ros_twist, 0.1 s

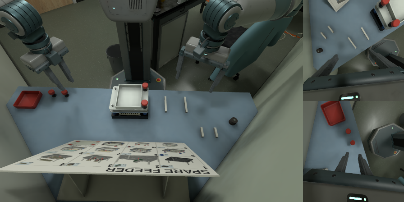R 522 -221 103, 1 1 -100, -88 47 0, 38. L 520 295 128, 0 0 -100, -46 -89 0, 128. Base. Camera 921 121 578, -56 1 -83, -1 100 2

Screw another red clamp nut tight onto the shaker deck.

right_twist: {linear: {x: -0.015, y: -0.077, z: -0.085}, angular: {x: 0.02, y: 0.01, z: 0.31}}
right_gripper: {position: 0.038}
left_twist: {linear: {x: 0.000, y: 0.000, z: 0.000}, angular: {x: 0.00, y: 0.00, z: 0.00}}
left_gripper: {position: 0.128}
cmd_vel: {linear: {x: 0.000, y: 0.000}, angular: {z: 0.00}}
